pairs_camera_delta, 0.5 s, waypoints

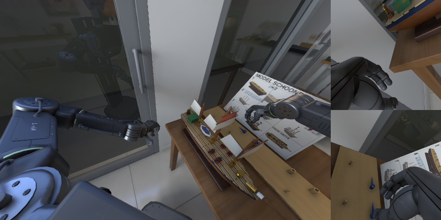R 426 49 559, -3 73 69, 16 -67 72, 25, tips 13 21 105, 20 58 105, 5 58 106, -9 34 56, -18 33 50. L -58 128 634, 9 61 79, -50 71 -49, 21, tips 13 -23 105, 19 -57 105, 5 -56 105, -8 -34 55, -18 -32 50. Base. Camera 1315, 0 -72 -69

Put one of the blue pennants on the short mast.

R: position x=+20 y=+9 z=+49 rotation rx=+0.4 ry=+4.4 rz=+1.6 grip=+1 thumb thumb_x=+0 thumb_y=+0 thumb_z=+0 index index_x=+0 index_y=+1 index_z=+0 middle middle_x=+0 middle_y=+0 middle_z=-1 ring ring_x=+0 ring_y=+0 ring_z=-1 little little_x=-1 little_y=+0 little_z=-1 | L: position x=+0 y=+0 z=+0 rotation rx=+0.0 ry=+0.1 rz=+0.0 grip=+1 thumb thumb_x=-1 thumb_y=+0 thumb_z=+0 middle middle_x=+0 middle_y=+0 middle_z=+0 ring ring_x=+0 ring_y=+0 ring_z=+0 little little_x=+0 little_y=+0 little_z=+0 | base forward=+0 left=+0 turn_left=+0.0
